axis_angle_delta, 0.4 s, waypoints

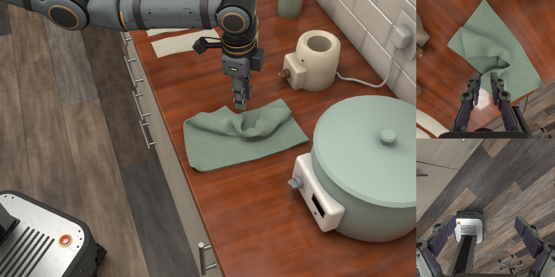R 641 -216 944, 0 0 -100, 0 -100 0, 106. L 683 382 970, 9 1 -100, 6 -100 -1, 20. Camera 916 -246 1707, -28 53 -80, 90 43 -3

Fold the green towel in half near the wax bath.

right position: 0.0 0.0 0.0; rotation: 0.11 -0.98 -0.15 0.1; gripper: 10.6
left position: -0.4 0.3 0.1; rotation: -0.18 0.29 -0.94 3.4
